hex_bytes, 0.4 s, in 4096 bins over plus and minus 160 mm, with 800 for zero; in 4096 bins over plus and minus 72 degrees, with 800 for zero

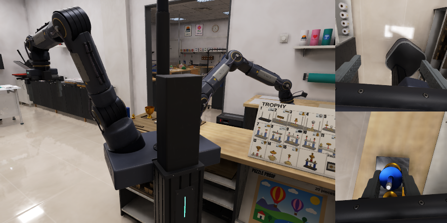R 710 371 1095, 33 94 -10, -29 0 -96, 36. L -545 177 900, 0 100 0, 58 0 82, 110. Base. Camera 1361, 0 27 96, 100 0 0

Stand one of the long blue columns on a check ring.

7F88067FC8007FB7FF913800800800800800800000800800800
